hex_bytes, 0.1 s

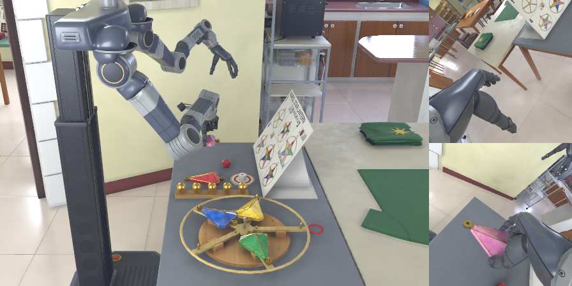R -35 781 1705, 0 100 0, -2 0 100, 45, tips 15 5 124, 15 85 125, 6 45 63, -10 42 56, -22 42 51. L 43 651 2171, -1 100 0, -91 0 42, 96, tips 15 12 123, 21 -106 124, 4 -106 125, -13 -107 122, -28 -104 102. Base. Camera 1650, 0 43 91, 100 -1 0

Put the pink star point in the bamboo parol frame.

7F879579D8018017E5B01800800800800800800800800800800800800800800800800800800800800800000800800800800800800800800800800800800800800800800800800
